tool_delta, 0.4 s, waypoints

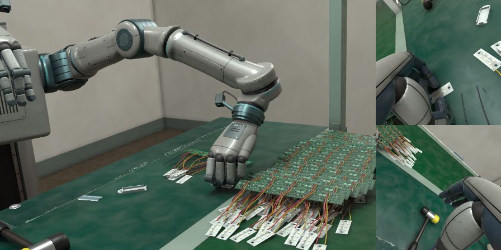R -301 101 690, 0 100 0, 77 0 -64, 93, tips 15 -10 122, 21 103 119, 4 105 123, -13 105 119, -28 101 98. L 44 334 791, -8 100 6, 58 0 81, 5, tips 17 -30 104, 18 -65 105, 7 -36 87, -8 -31 78, -18 -32 70. Camera 331, -2 25 97, 100 8 0

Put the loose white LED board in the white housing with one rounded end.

R500500500 L500500501500500500495t500495500i501506499m500500500r500500500l500500500
